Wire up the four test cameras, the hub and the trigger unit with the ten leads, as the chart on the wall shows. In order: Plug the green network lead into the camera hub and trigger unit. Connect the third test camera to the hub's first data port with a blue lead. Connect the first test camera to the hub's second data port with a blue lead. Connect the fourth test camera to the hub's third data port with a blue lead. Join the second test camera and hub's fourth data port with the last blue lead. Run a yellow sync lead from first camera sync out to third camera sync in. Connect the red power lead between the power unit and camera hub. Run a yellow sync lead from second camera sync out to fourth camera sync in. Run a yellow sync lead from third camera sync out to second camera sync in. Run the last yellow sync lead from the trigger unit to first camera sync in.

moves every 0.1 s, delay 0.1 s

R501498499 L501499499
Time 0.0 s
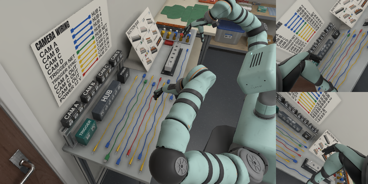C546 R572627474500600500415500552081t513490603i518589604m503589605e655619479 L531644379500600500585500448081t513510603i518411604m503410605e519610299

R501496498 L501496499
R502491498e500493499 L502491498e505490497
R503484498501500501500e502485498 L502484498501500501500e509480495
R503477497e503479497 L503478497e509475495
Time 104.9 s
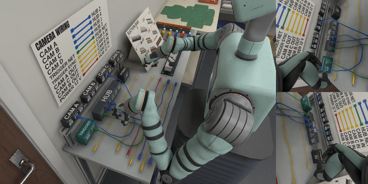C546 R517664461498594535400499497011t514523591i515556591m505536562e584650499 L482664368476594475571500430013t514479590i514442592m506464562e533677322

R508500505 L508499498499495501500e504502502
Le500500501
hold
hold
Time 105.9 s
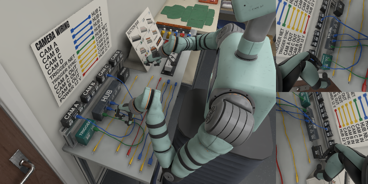C546 R520664463500593536400500501011t514523591i515556591m505536562e588650500 L484664368476593473576500435013t514479590i514442592m506464562e535678324

B496499500
B484496500
B469492501
B459490501
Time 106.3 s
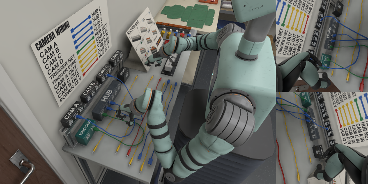C546 R523665463501593536400501501011t514523591i515556591m505536562e591650500 L487665367477593472576499435013t514479590i514442592m506464562e538678324

R510495499500500501500 B458489501
R504497499 B465491500
B479495500
hold
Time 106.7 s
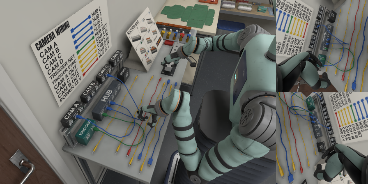C546 R545663460499593536400499501011t514523591i515556591m505536562e608650498 L509663365475593473576501435013t514479590i514442592m506464562e556678322

hold
hold
hold
hold
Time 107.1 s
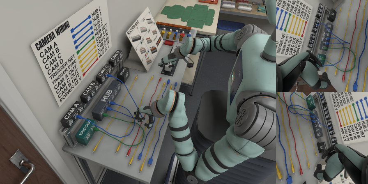C546 R540665461501593536400500501011t514523591i515556591m505536562e609650497 L504665365477593472576499435013t514479590i514442592m506464562e557678321

hold
hold
hold
hold
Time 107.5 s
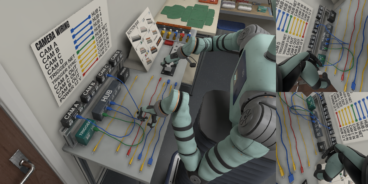C546 R543664460500593536400499501011t514523591i515556591m505536562e609650497 L507664365476593473576500435013t514479590i514442592m506464562e558678321

hold
R497502504500501500500 L497503498500498500500
R496507509500503500500 L494508495500496500500
R504515512500506500500 L497517488500492500500
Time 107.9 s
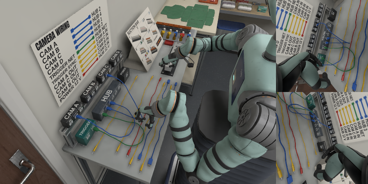C546 R541666462501593536400500502011t514523591i515556591m505536562e609650497 L505666364477593472577500437013t514479590i514442592m506464562e557678320

R515525512500509500500 L504527480500489500500
R525533511500512501500 L512533472500486500500
R532537509500513501500 L517536468501485500500
R535537505501511500500 L521535470501486500500e534496461
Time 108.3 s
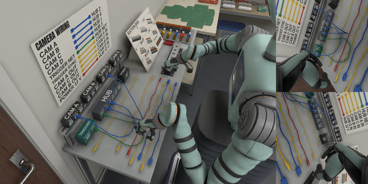C546 R546676467505593535401500515011t514523591i515556591m505536562e620654497 L506676357482593469586499449013t514479590i514442592m506464562e564678308

R532533503501510499500 L522532474500487500500e531494468
R521524502500507500500 L515524483500491500500
R510515502500504500500 L506515492500494500500
L501507498
